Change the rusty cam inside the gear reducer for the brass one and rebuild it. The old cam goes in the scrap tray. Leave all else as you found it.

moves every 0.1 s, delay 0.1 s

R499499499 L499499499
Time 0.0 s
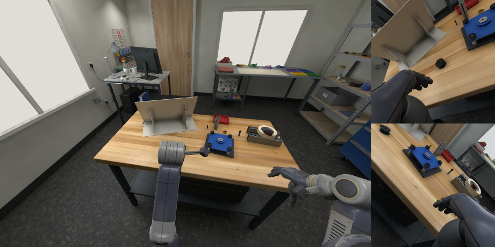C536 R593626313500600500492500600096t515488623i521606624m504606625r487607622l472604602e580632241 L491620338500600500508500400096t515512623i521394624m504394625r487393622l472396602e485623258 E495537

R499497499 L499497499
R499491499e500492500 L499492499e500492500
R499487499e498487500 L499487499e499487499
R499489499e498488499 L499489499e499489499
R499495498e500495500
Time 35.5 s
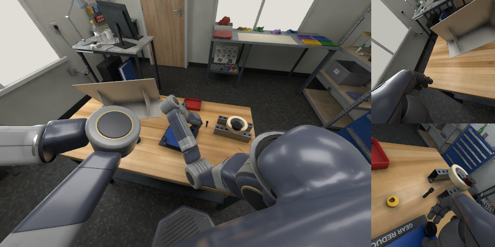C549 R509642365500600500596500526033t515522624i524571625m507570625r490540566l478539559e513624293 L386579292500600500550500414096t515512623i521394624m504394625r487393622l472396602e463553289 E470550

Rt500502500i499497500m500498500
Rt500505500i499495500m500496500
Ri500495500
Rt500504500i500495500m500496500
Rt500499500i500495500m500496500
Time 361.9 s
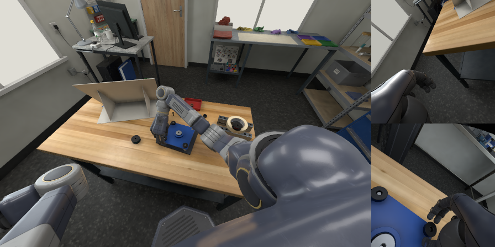C549 R471642346500600500469500405033t515523624i524570625m506571625r490541566l478540559e529608323 L351623255500600500550500414073t515497625i524409626m506409626r490460566l479461560e417594274 E470550

Rt500502500i499497500m500498500
R501499499t500505500i499495500m500496500
R501499499i500495500
Rt500504500i500495500m500496500
Rt500499500i500495500m500496500
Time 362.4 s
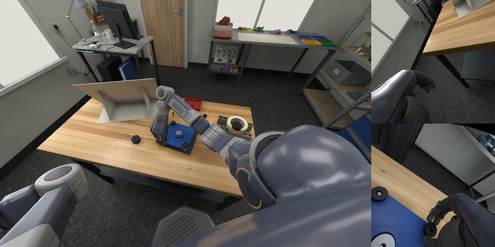C549 R471642346500600500469500405026t515526624i524565625m506567625r490541566l478540559e529608323 L351622255500600500550500414073t515497625i524409626m506409626r490460566l479461560e417594274 E470550

Ri500494500m500496500
Ri500499500m500496501
Rm500496500
Rt500503500i499496499m500500499
Rt501509498i499493498m500497498r500500499l501500499
R501500500500502500500t501514497i499491498m500495498r500500497l501500497
R501500500500517500500t501512497m500494498e511507496
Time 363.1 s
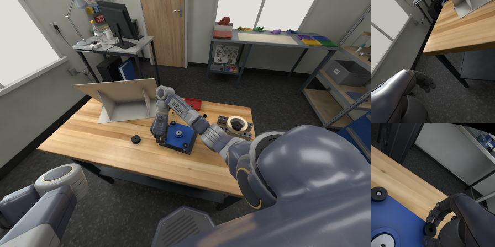C549 R471642346500600500469500405022t515525624i524562626m506563625r490541566l478540559e529608323 L351623255500600500550500414073t515497625i524409626m506409626r490460566l479461560e417594274 E470550

R500500499500537500500i498491497r500500497l501500497
R501500499500550500500t502513497i498490497m500494498r500500497
R501500500500556501500t502515496m500493497l500500498
R500500500501558500500t503517496i498490497m500492497r500500497l500500498
R501500500500558500500m499492497l500500498
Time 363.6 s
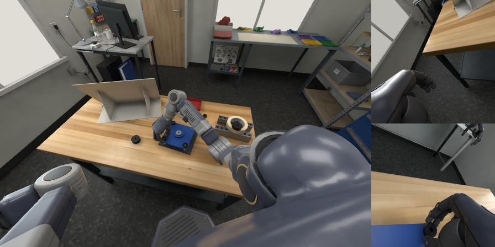C549 R471642346500600500415500447021t514526624i524561626m507563625r490541561l479540555e538619312 L351622255500600500550500414073t515497625i524409626m506409626r490460566l479461560e417593274 E470550

R501500500500558500500r500501497l500501498
R501500500500558500500l500501498
R501500500501558500500
R502500500501556500500t504516495i498489496r500501498l500501499
R502500500500555500500
